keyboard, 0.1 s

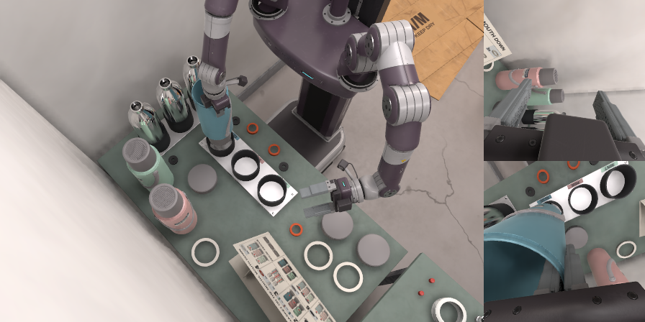R -121 1171 610, -1 100 -3, 50 -2 -87, 8. L 140 1098 277, -97 13 -21, -19 -93 30, 94. Base. Camera 1574, -4 94 35, 100 4 0

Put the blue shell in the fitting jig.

R> f2 w1 x8 L> a9 f3 w4 k2 l2
